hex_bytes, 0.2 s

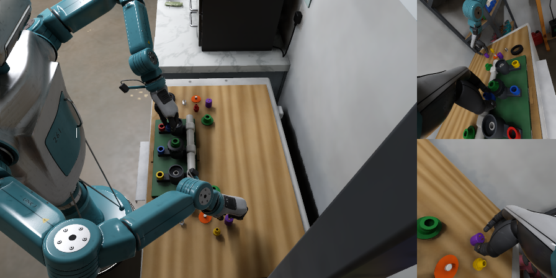R 93 838 342, 0 100 0, 100 0 7, 21, tips 16 22 125, 15 71 126, 6 44 65. L -105 777 630, 3 100 -3, -70 4 71, 7, tips 15 -32 124, 15 -63 125, 7 -45 63. Base. Camera 900, 3 80 60, 100 -3 0

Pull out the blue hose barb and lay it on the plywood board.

8837AD6BB7FB8018EE8D57FB77B8017FF87E80180080A8305CC8877CE8067F76E3FFF80080E8017FF7F3801800800800800800800
